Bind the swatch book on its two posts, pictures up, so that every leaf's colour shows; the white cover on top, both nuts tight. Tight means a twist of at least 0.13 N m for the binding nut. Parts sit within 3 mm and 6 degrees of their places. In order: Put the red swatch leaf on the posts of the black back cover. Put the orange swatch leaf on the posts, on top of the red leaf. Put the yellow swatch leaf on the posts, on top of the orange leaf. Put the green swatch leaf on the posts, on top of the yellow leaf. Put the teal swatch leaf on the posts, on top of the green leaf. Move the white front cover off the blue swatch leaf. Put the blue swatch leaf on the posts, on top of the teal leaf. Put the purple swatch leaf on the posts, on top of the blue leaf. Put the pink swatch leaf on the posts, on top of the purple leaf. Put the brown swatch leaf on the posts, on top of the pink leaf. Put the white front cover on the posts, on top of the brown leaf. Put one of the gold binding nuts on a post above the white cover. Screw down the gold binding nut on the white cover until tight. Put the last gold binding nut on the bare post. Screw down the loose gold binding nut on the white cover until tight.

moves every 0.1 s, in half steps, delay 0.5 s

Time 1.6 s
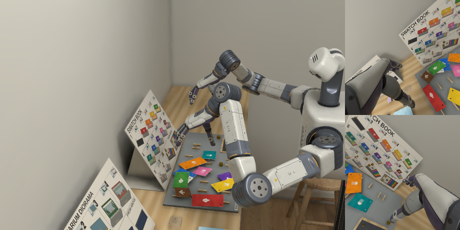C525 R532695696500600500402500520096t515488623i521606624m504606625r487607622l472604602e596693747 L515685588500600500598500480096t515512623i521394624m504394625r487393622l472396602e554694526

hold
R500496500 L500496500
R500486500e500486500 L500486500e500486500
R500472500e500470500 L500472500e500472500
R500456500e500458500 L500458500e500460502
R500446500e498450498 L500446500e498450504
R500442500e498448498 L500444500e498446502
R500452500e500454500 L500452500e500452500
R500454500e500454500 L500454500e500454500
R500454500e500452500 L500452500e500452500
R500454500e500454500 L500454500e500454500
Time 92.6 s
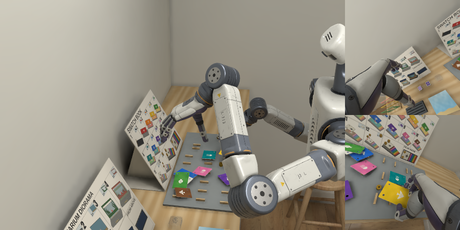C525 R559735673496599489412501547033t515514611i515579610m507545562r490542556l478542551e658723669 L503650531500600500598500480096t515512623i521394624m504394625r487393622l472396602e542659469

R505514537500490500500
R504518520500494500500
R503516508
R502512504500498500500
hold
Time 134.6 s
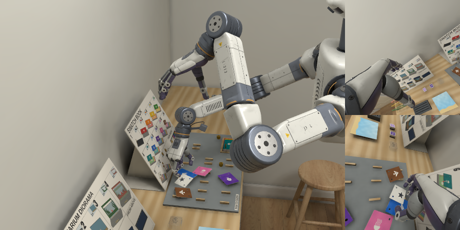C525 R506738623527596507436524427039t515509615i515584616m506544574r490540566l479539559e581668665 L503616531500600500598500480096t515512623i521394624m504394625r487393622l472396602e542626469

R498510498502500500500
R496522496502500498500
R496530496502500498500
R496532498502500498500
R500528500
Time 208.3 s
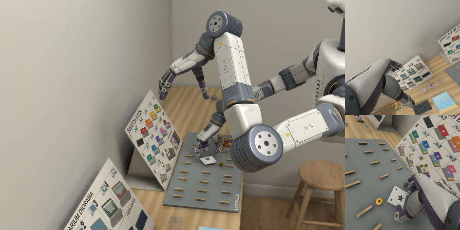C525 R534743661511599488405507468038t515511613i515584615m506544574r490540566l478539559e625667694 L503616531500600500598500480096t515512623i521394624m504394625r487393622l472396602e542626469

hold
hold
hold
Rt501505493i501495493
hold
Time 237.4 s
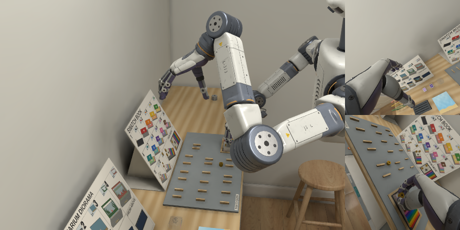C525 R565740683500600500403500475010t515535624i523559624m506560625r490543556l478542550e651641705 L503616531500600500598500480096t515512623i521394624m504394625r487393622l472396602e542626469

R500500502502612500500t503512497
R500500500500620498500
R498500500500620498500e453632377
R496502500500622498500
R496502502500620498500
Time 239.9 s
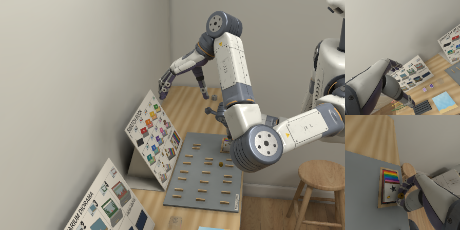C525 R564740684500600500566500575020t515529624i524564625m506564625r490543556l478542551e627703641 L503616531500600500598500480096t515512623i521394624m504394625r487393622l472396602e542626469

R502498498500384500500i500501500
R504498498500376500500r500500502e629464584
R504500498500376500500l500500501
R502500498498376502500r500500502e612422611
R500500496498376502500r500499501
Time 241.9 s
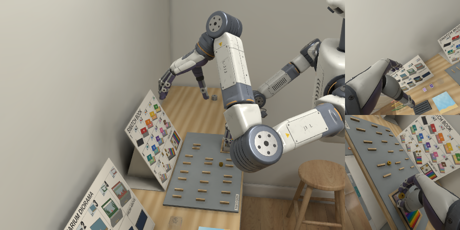C525 R566740684500600501407501463022t515528624i523565626m507565625r490540566l479539559e650642705 L503616531500600500598500480096t515512623i521394624m504394625r487393622l472396602e542626469

R498500502500390500500
R498500502500380500500
R498500502500376500500
R498500502500376500500
R498500502502376498500
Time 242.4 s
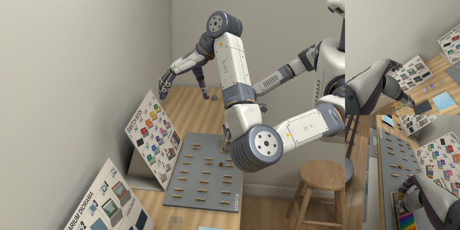C525 R566740683500600500439500421022t515528624i523565626m507565625r490540566l479539559e647650703 L503616531500600500598500480096t515512623i521394624m504394625r487393622l472396602e542626469

R498500502502382498500t500505500i500494500m500496500e412512480
R498498504502418498500m500495500
R500498504502462498500t500505500i500494500m500495500
Rt500499500i500495500m500495500
Rt501503499i500498499m500499500
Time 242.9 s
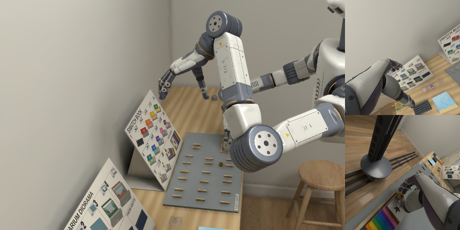C525 R565740684498600499536499407022t515528624i523565626m507565625r490540566l479539559e627663697 L503616531500600500598500480096t515512623i521394624m504394625r487393622l472396602e542626469

Rt501508498i500497499m500499499r500500498l500501499
Rt502513496i499496498m499498498r500500497l501500497
Ri499495498m499496498
R500500500502504500500t502511497i499494498m500495498r500500497l501500497
R502502500502542500500i499493498m500495498r500500497
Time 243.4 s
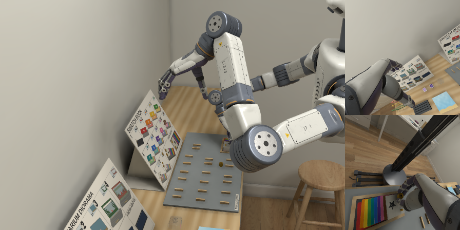C525 R565740684500600499567500426013t514531625i524559626m507559625r490540566l479539559e620663695 L503616531500600500598500480096t515512623i521394624m504394625r487393622l472396602e542626469

R502502498500586500500l500500498
R502502500500614500500r500500497l500500498
R502502500500622500500
R502502500500624502500i499495498r499500497l500501498
R502502498500624502500e594446525
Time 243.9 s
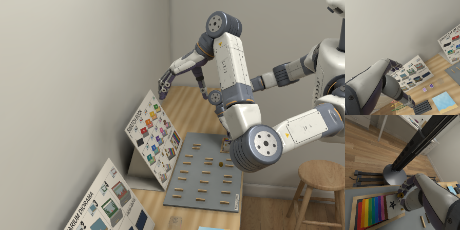C525 R565740684500600500560500420009t515534624i524558625m506559625r491540562l479539555e621663695 L503616531500600500598500480096t515512623i521394624m504394625r487393622l472396602e542626469

R502502498500622502500
R500502498500616502500r500501499l500501499e556428523
R500502498498594502500
R500500498498568502500
R500502498500550502500t502511497r500501499l500501499
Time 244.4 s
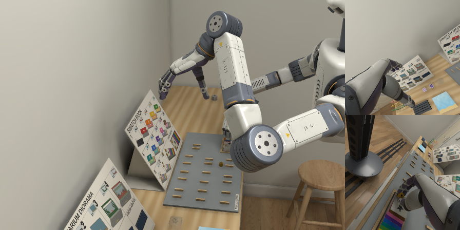C525 R565740684500600501465501406009t514534624i524558625m506559624r490540558l479540553e642656701 L503616531500600500598500480096t515512623i521394624m504394625r487393622l472396602e542626469

R500502498500542500500
R500500498500540500500
R500502496500540500500r500502499e517510494
R500502496498546500500e536532483
R500502496498554500500
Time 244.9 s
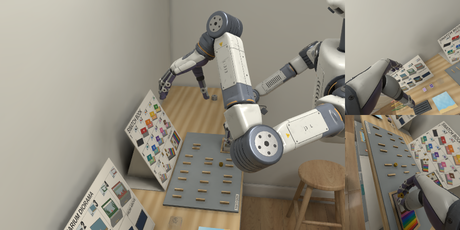C525 R565740683500600501412501453009t514534624i524558625m506559624r490541557l478541551e650643705 L503616531500600500598500480096t515512623i521394624m504394625r487393622l472396602e542626469

R500502498500560500500
R500502500502564500500
R498502500502580500500
R498502500502604500500
R498502500500620500500
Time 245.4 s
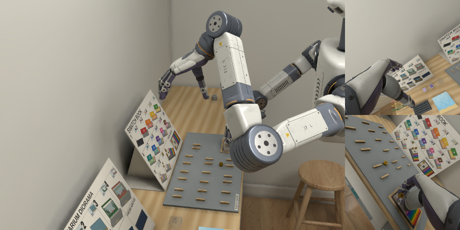C525 R565740683501600500401501489009t514534624i524557625m506559624r490543556l478542551e656646703 L503616531500600500598500480096t515512623i521394624m504394625r487393622l472396602e542626469

R498502500500626500500
R498502502500626500500
R498502502500626498500e407606375
R498502502500624498500
R498502500500624498500
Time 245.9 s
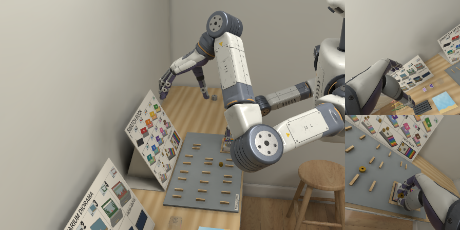C525 R565740683500600500419500558009t514534624i524557625m506559624r490543556l478542551e666676681 L504616531500600500598500480096t515512623i521394624m504394625r487393622l472396602e542626469

R498502500500624496500
R498502500498622496500t503512496m500497499e366518429
R498502498498590496500
R500502498498546498500
hold
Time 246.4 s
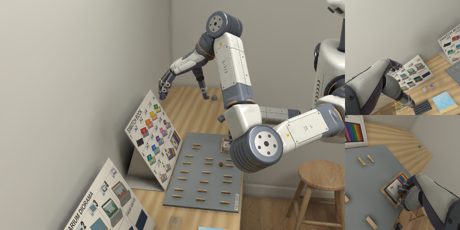C525 R564740684499600500510500599009t514534624i524557625m506558624r490543556l478542551e646700651 L503616531500600500598500480096t515512623i521394624m504394625r487393622l472396602e542626469

Rt503510497i498494498m500495498
hold
Rt502507498i499496499m500497499
Rt500502500i500499500m500499500
Rt499499500i500501500m500502500
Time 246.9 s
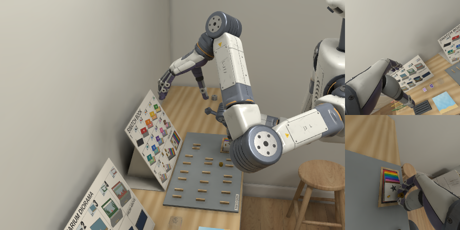C525 R564740684500600500566500575008t515535624i524558625m506559625r490543556l478542551e627703641 L503616531500600500598500480096t515512623i521394624m504394625r487393622l472396602e542626469

Rt499496500i500503500m500504500
Rt499496500i500504500m500505500
Rt500497500
Rm500501500
Rt500499500i500502500m500501500r500499502l500499501
R500500500500486500500t500499500r500498506l501498505
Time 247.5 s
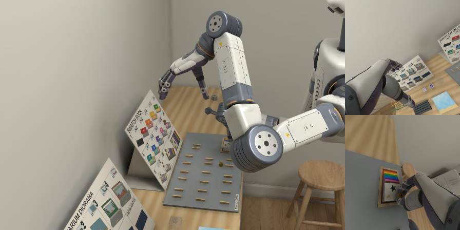C525 R564740684500600499566500575012t515533624i524560625m506561625r490543556l478542551e627703641 L503616531500600500598500480096t515512623i521394624m504394625r487393622l472396602e542626469

R500498502502444500500i499502500r500499505l500499504
R500498502502404500500t500499500r500499503l500499503e601492554
R502498500500382500500r500498504l500500502
R502498498498376500500e624460588
R502498496500376500500
R500500496500376502500r500500502l500500502e610418611
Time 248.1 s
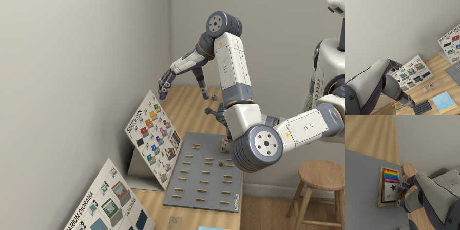C525 R564740684500600499561500579019t515530624i525564625m506565625r490541560l478540554e631703642 L503616531500600500598500480096t515512623i521394624m504394625r487393622l472396602e542626469

R500500496498376502500
R500498498498376502500r500501501
R502498498498376502500l501499502e529352639
R500498500498384502500
R500498502498406502500
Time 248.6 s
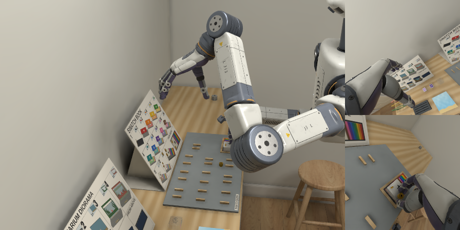C525 R565740683501600501467500594021t515529624i524565625m506565625r490539564l478540557e659692664 L503616531500600500598500480096t515512623i521394624m504394625r487393622l472396602e542626469

R498496502498424502500
R500496500498434502500
R502496502498442500500
R501498506498450500500
R501498510500456500500
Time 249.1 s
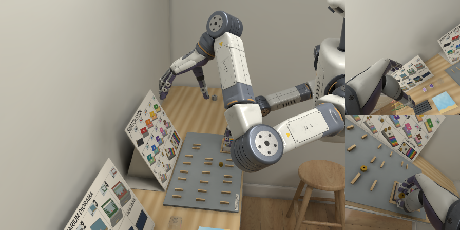C525 R565741682501600501402501522021t515529624i524565625m506565625r490540566l479539559e663659694 L504616531500600500598500480096t515512623i521394624m504394625r487393622l472396602e542626469

R499500508500458502500
R500500502500458502500
R498500498498458500500
R500500500500448500500
R500498502500426500500
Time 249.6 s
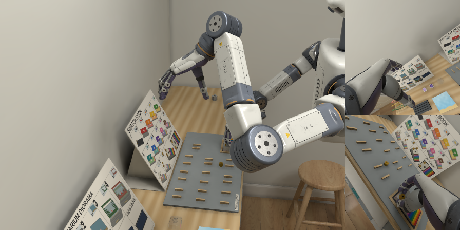C525 R566740683501600500404501471021t515529624i524565625m506565625r490540566l479539560e651642705 L503616531500600500598500480096t515512623i521394624m504394625r487393622l472396602e542626469

R500498500500404500500
R498498500498388500500
R498502502498382500500
R498502502500378500500
R498502502502376500500
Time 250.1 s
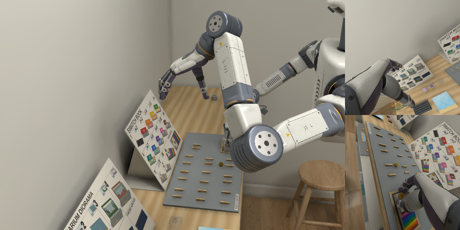C525 R566740684500600501423501437021t515529624i524565625m506565625r490540566l479539560e648647704 L503616531500600500598500480096t515512623i521394624m504394625r487393622l472396602e542626469

R498500502502376498500
R498500504502384498500t500504500i500495500m500496500
R498498504502422498500
Rt500504500i500495500
Rt500504500i500495500m500496500
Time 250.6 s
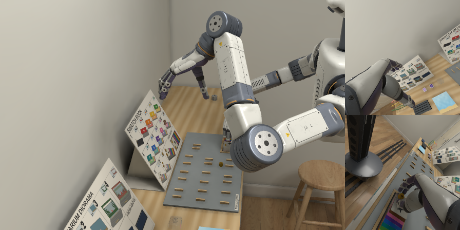C525 R566740684498600499508499400021t515529624i524565625m506565625r490540566l479539560e631661698 L503616531500600500598500480096t515512623i521394624m504394625r487393622l472396602e542626469

R502502502502508498500t500499500i500498500m500496501
R502502500502546498500t501501499m500501500e525492510
R502502498502588500500t501505499i499497499m500500499l500500499
R502502498500614500500t502511497i499496498m500498498r500500497l500500498
R504502498500622500500t502513497i499495498m500496498l501500497
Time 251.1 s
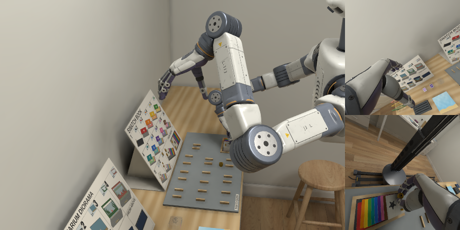C525 R565740684499600499567500426013t515532624i524560626m506561625r490540566l479539560e620664695 L503616531500600500598500480096t515512623i521394624m504394625r487393622l472396602e542626469

R502500500500624502500r500500497
R502498498500626502500m500495498r500500497l501501497e594442527
R502498498500620502500i499496499
R500500498500616502500m500494498r500500497l500500498
R500500498500592502500t503509497r499500497l500500498e528436519
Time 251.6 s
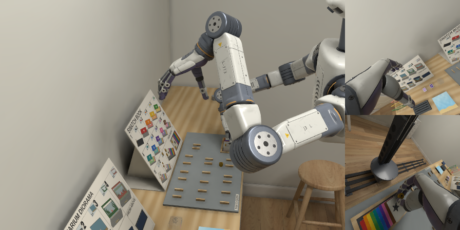C525 R565741684500600500515500401010t514534624i523557625m506560625r490540564l479539558e633661698 L503616531500600500598500480096t515512623i521394624m504394625r487393622l472396602e542626469

R500500500500566502500
R500500500500548502500
R500500500500542502500t502509497i499495498r500501498l500501498
R500500498500540502500e510492501
R500500496498540500500
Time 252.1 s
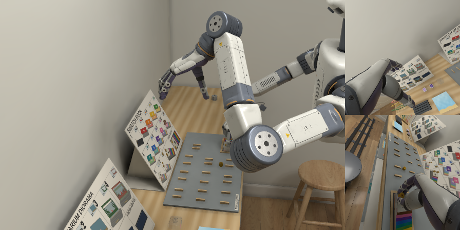C525 R566741683501600501425501434009t514535624i524558625m506560625r491540560l479539554e649646704 L503616531500600500598500480096t515512623i521394624m504394625r487393622l472396602e542626469

R498500496498544500500e536534483
R498500496500552500500r500502499l500501499
R500500498500560500500
R500500500500566500500
R498500500500580500500
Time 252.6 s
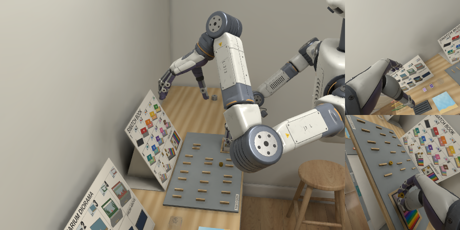C525 R566741683500600501405500469009t515535624i524558625m506560625r490541557l479540552e651642705 L503616531500600500598500480096t515512623i521394624m504394625r487393622l472396602e542626469

R498500500502602500500
R498500500502618500500
R498500500502624500500
R498500500500626498500e434626365
R496502500500626498500
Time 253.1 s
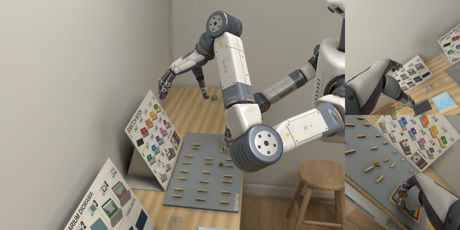C525 R565741683500600500401500516009t514534624i523557625m506560625r490542556l478541551e664660694 L503616531500600500598500480096t515512623i521394624m504394625r487393622l472396602e542626469

R496502500500626498500
R498500500500624498500
R498500500500624498500
R498502500498622498500e368520433
R496502498498590498500
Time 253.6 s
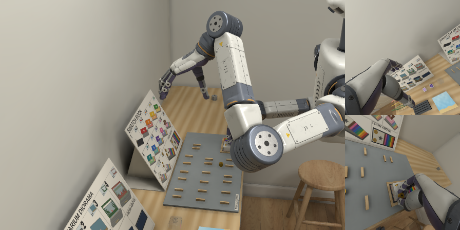C525 R565740683500600500459500591009t514534624i524557625m506559625r490542556l478541551e657694662 L503616531500600500598500480096t515512623i521394624m504394625r487393622l472396602e542626469

R498500498498546498500
hold
hold
hold
Rt502507499i500498500m500497499
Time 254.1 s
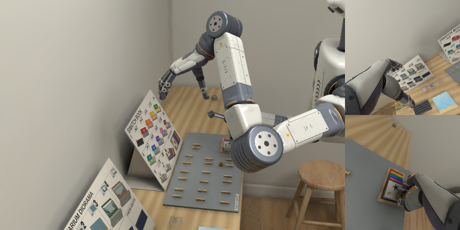C525 R564741684499600500557500582009t514534624i523557625m506559624r490542556l478541551e629703642 L503616531500600500598500480096t515512623i521394624m504394625r487393622l472396602e542626469

Rt500502500i500499500m500499500
Rt500498500i500501500m500501500
Rt500496500i499503500m500503500
Rt500496500i499504500m500504500
Rt500497500m500503500
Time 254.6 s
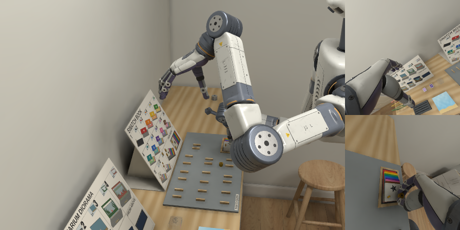C525 R564741684500600500566500575009t515534624i524558625m506559625r490542556l478541551e627703641 L503616531500600500598500480096t515512623i521394624m504394625r487393622l472396602e542626469

Rt500499500
Ri500502500m500501500r500499502l500499501
R500500500500486500500t500499500i501502500r500497503l501498505
R500498500500444500500t501499500i501502500m500501500r500498506l500499504
R500496500500404500500r500499504l500499503e599490555
R502496498500382500500i500501500m500501500r500500503l500499504
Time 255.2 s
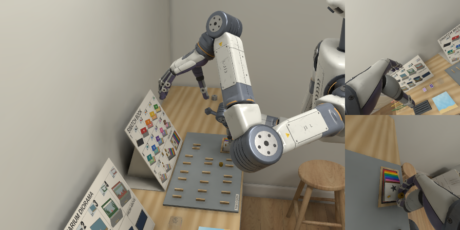C525 R564741684500600499566500575018t514530624i523562625m506563625r490542556l478541551e627703641 L503616531500600500598500480096t515512623i521394624m504394625r487393622l472396602e542626469

R502498498500376500500r500500502l501499504
R502502498500376500500r500500502l501500504e621440600
R500502498500376502500r500500502
R502500498498374502500r500500502
R502498496498376502500r500500502e564372631
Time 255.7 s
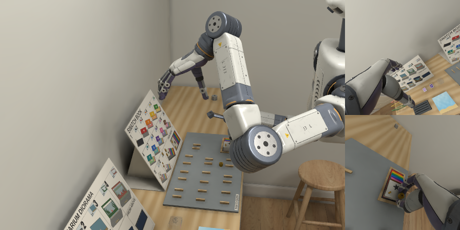C525 R564740684501600500519500598021t515529624i524564625m506565625r490540562l478539556e642701650 L503616531500600500598500480096t515512623i521394624m504394625r487393622l472396602e542626469

R502498498498376502500
R500498498498382502500
R500498502498404502500
R500496502498426502500
R500496500498438502500
